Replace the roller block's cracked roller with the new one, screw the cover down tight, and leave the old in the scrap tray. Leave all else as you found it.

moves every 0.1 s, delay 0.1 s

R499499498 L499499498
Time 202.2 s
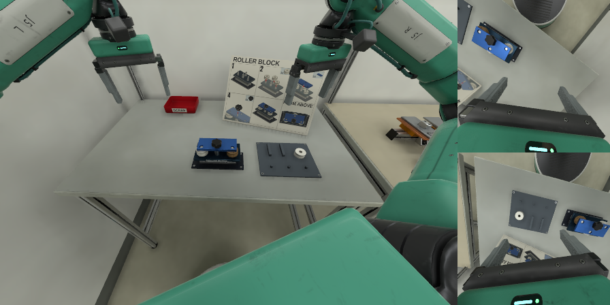C546 R555552352500600500407500464110e631538320 L444548347500600500407500464110e383533288

B503498495
B510493482
B520487466
B528481451
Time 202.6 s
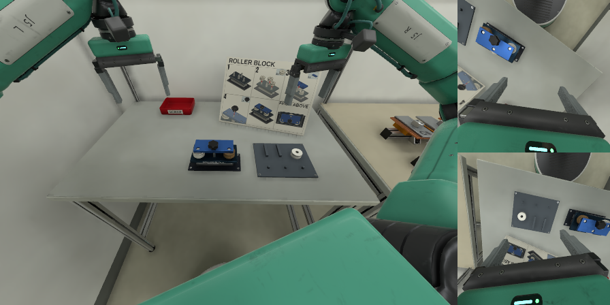C546 R555552353500600500407500464110e632538321 L444548347500600500407500464110e384533289

L503501503 B534476440
B537474434
B537474434
R501498497 B533477440
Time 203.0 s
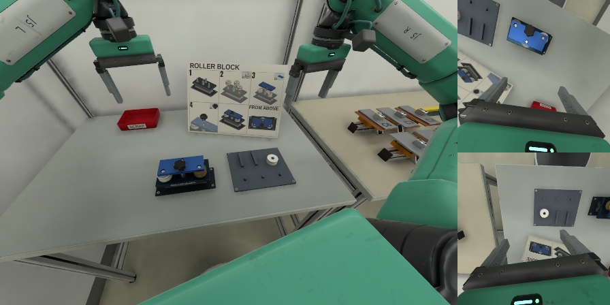C546 R555552352500600500407500464110e632538320 L444549347500600500407500464110e384533288

B527481451
B519486465
B510493482
hold
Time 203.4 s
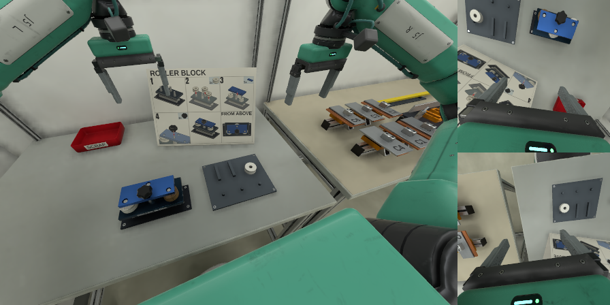C547 R555552352500600500407500464110e630538319 L444548346500600499407499464110e382533285

hold
hold
hold
R501500501 L501503495500500500460
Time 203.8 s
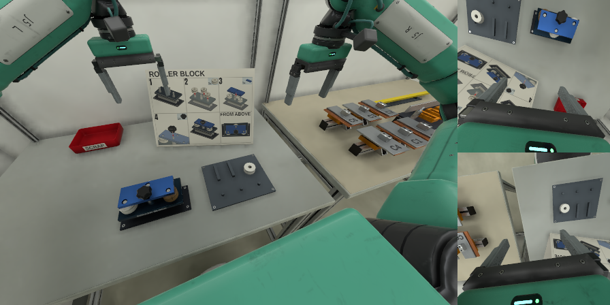C546 R555552352500600500407500464110e632538320 L444548347500600500407500464110e384533289

L500505486500500500460e491497492
R498498497 L499508475500500500460e484490484
L500512466500501500471e480485478
L502519460e477483473
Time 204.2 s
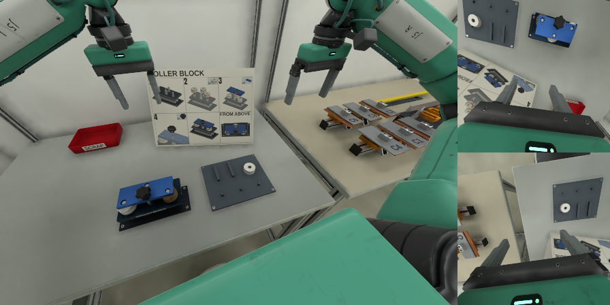C546 R555552352500600500407500464110e631538320 L444551340500600500407500464058e380531284

L503524457500501499500e478481470
L502526455500502499500e479491474
L500527454e480505480
L499526454e481511483
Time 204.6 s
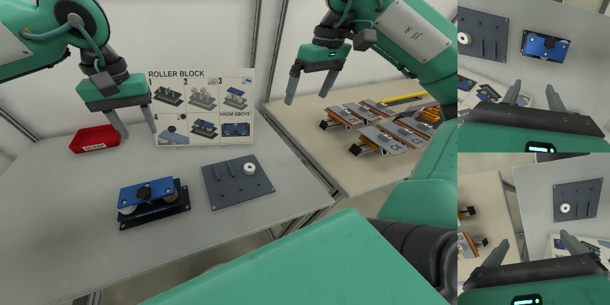C546 R555552352500600500407500464110e631538320 L445561324500600500406500466054e370525272

L499525455499501500500e483511484
L500525459
L501526465500501500500
L501525476
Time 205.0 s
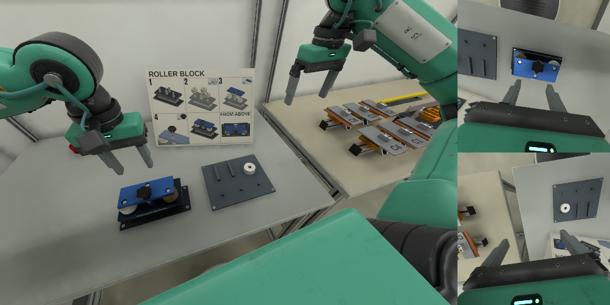C546 R555552352500600500407500464110e632538320 L445574304499600500406499467054e363529265

L499521488
L499515495499501499500
L500509498
hold
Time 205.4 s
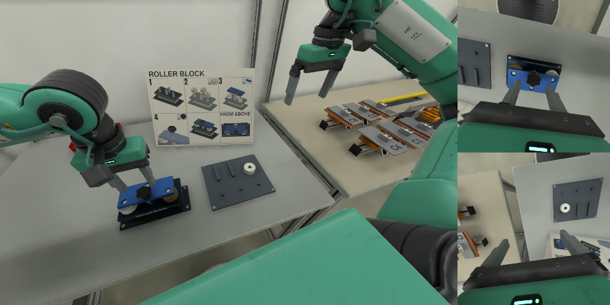C546 R555552352500600500407500464110e632538320 L445582299500600500405500468054e360534264

hold
L499499499
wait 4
L500499498
hold
hold
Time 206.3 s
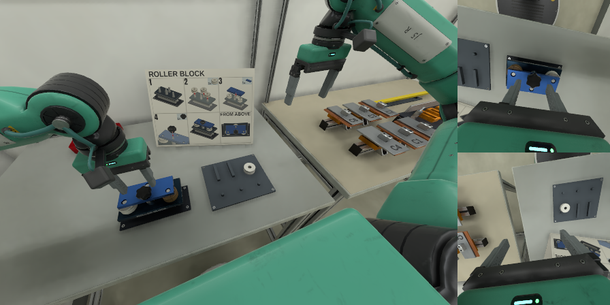C546 R555552352500600500407500464110e631538320 L446582299500600500405500468054e360535264

hold
L499504499
L500509499
L500512499
L500514499e500504501
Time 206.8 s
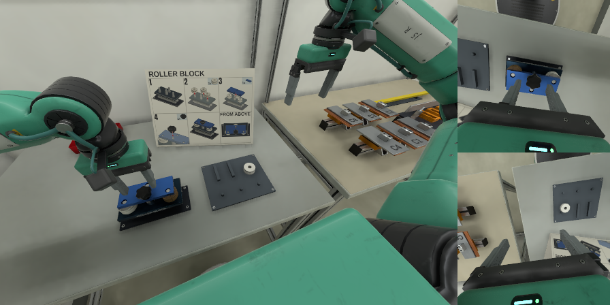C546 R555552352500600500407500464110e631538320 L445584299500600500405500468054e360536264

L500514499e500504501
L500512499
L500509499
L499506499501500501500
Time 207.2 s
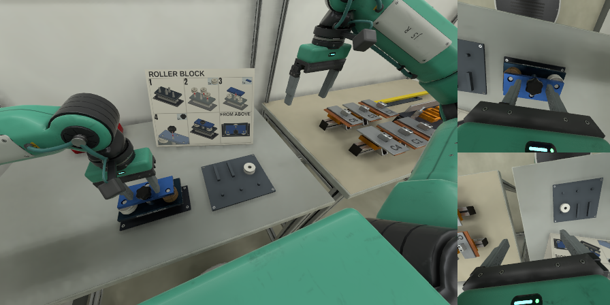C546 R555552352500600500407500464110e631538320 L446591299500600500405500468054e359538265

hold
L500500499
hold
L500500499500500499460
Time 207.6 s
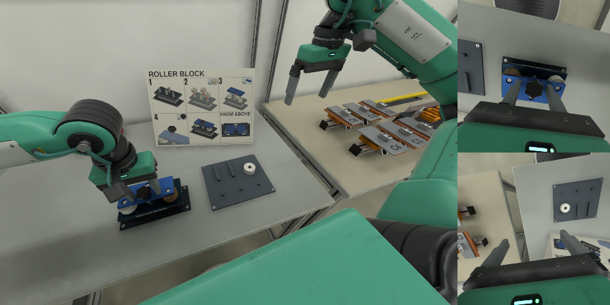C546 R555552352500600500407500464110e631538320 L446592299499600500405499468054e360538265

L500500499500500499460
L499499498500500500460
L501499499500500500465
hold
hold
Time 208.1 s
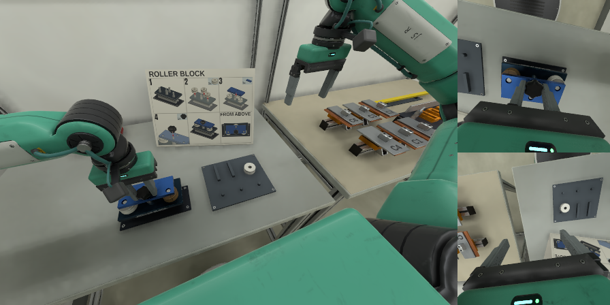C546 R555552352500600500407500464110e632538320 L446592299500600500405500468035e360539265

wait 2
L501499499500478500500
L501499499500455500500
L501499499500446500500e501489498
L501499499501445500500
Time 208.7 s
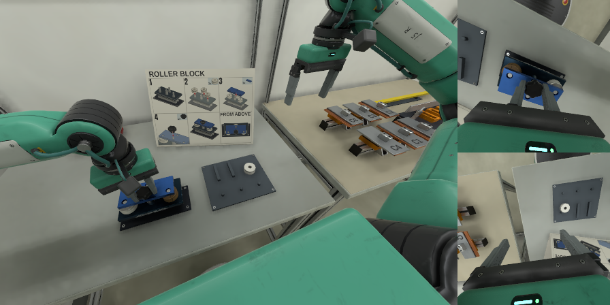C546 R555552352500600500407500464110e632538320 L446592299500600500420500440035e360538265

L501499499501444500500
L501499500501445500500e502489498
L501499500501445500500
L501499500501445500500
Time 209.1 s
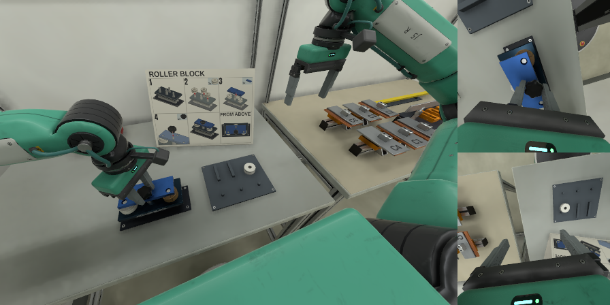C546 R555552352500600500407500464110e632538320 L446592299500600500489500401035e360533264

L501499499501445500500e504487498
L501499499501445500500
L501499499501445500500
L500499499501445500500e504487497
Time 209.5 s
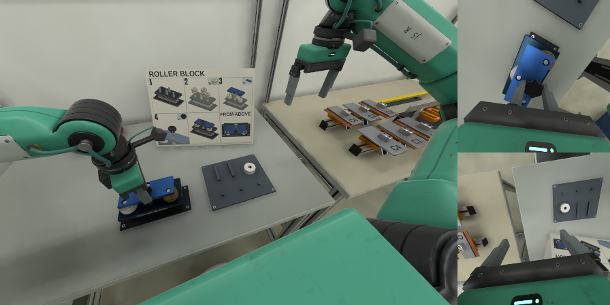C546 R555552352500600500407500464110e632538320 L446592299500600500565500424035e361528262

L500499499501445500500
L500499499500445500500
L500499499500446501500e505486498
L501499499500445501500
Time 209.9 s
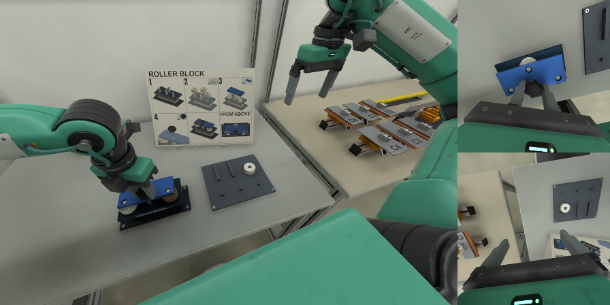C546 R555552352500600500407500464110e631538320 L445592299500600500600500495035e362523261

L501498499500445501500
L501498499500445501500e507484499
L501497499500445501500
L501497499500445500500
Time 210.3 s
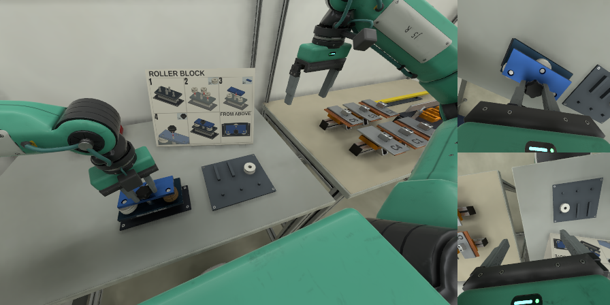C546 R555552352500600500407500464110e632538320 L446592299500600500572500570035e364517259

L501497499500445500500e508482496
L501496499500449500500
L501496499500468500500
L501496499500488500500
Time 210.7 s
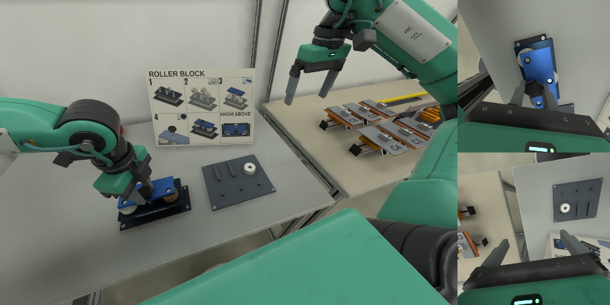C546 R555552352500600500407500464110e632538320 L446592299500600500500500600035e367510257

hold
hold
L500499499500500500500
hold
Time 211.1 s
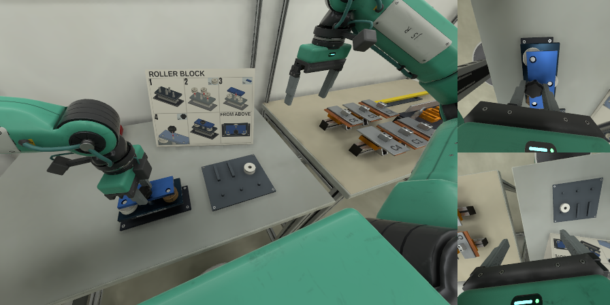C546 R555552352500600500407500464110e632538320 L446592299500600500489500599035e368509257

hold
hold
L500499499500500500514
L500499499500500500511
hold
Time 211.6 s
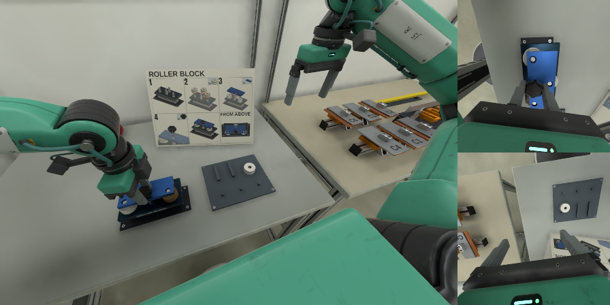C546 R555552352500600500407500464110e632538320 L445592299500600500489500599045e367509257

hold
L500500498500502500500
L500499498500519500500
L500497499500540500500
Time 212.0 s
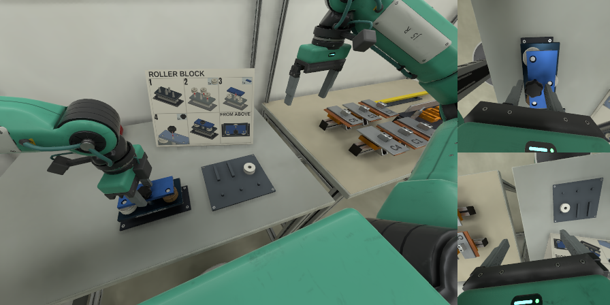C546 R555552352500600500407500464110e631538320 L446592299500600500490500599046e367509257

L499497500500552500500
L499499499500553500500e496514505
L499500499500554500500
L500499499500554500500
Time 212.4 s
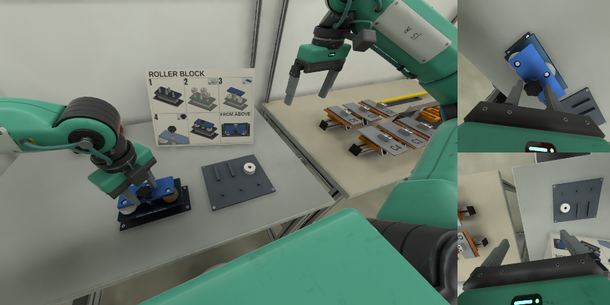C546 R555552352500600500407500464110e632538320 L446592299500600500555500584046e365515259

L500500499500553500500e496514505
L500500499500553500500
L500499498501553500500
L500499498500554500500e497513504
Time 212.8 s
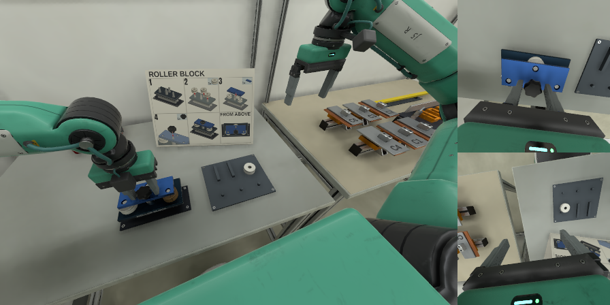C546 R555552352500600500407500464110e631538320 L446592299500600500596500528046e363521261

L500500499500554500500
L500500499500553500500
L500500499500553500500e497512503
L499500499500553500500
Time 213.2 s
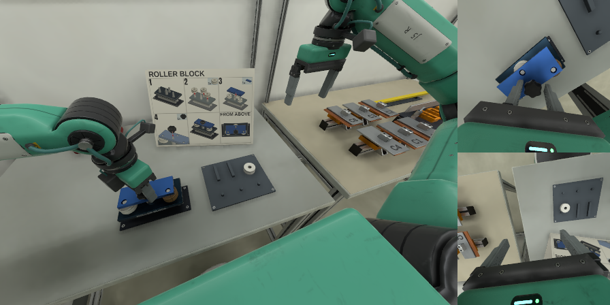C546 R555552352500600500407500464110e631538320 L446592299500600500581500441046e361527262

L499500499500554500500
L499499499500554500500e498512503
L500499499500553500500
L500500499500554500500e499510503
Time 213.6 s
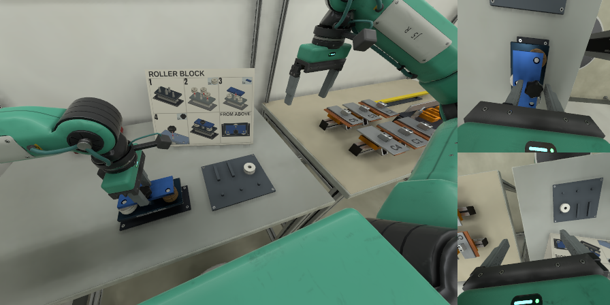C546 R555552352500600500407500464110e631538320 L446592299500600500514500401046e360532263

L499500499500554500500
L499500499500554500500
L499500498499554500500e499511503
L499501498500554500500
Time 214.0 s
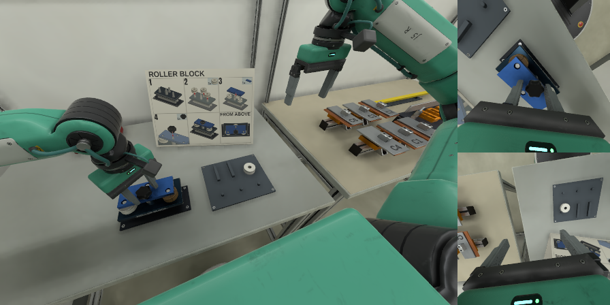C546 R555552352500600500407500464110e631538320 L446592300500600500438500421046e360537265

L499500498500553500500
L499500498500554501500e500510503
L500499499500554500500
L500500499500552500500e500508502
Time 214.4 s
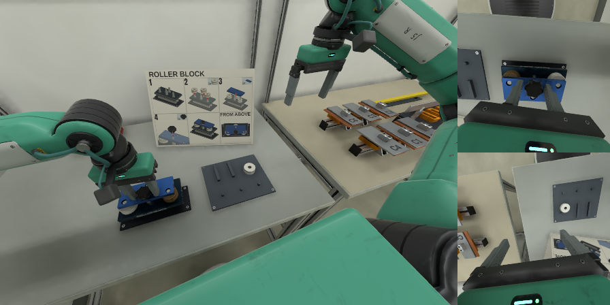C546 R555552352500600500407500464110e632538320 L446592299500600500400500490046e359541266

L500500499500536500500
L500499499500515500500
hold
hold
